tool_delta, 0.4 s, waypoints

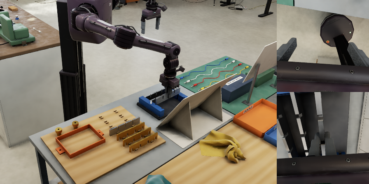R 211 880 1419, 3 100 3, 64 0 -76, 8. L 98 584 1670, 0 100 1, -71 1 -70, 110. Base. Camera 962, 2 52 85, 100 -5 0

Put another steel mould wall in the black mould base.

R494499505500500500492 L500500500 B500500500
